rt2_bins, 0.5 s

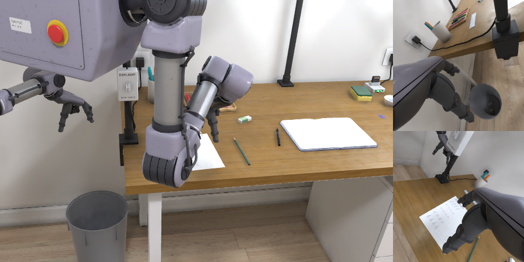R 343 -182 862, 0 1 -100, 49 87 0, 96, tips 15 -12 123, 26 105 125, 5 106 125, -11 40 66, -27 38 59. L 340 296 757, 0 0 -100, -94 34 0, 96, tips 15 12 123, 26 -104 125, 5 -106 125, -11 -40 66, -27 -37 59. Base. Camera -667 -569 1479, 80 33 -50, 40 -91 5

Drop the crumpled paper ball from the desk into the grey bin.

0 128 128 128 128 128 128 0 128 128 128 128 128 128 128 128 128 128 128 128 128 128 128 109 123 153 129 127 125 0 128 128 128 128 128 128 128 128 128 128 128 128 128 128 128 128 128 128
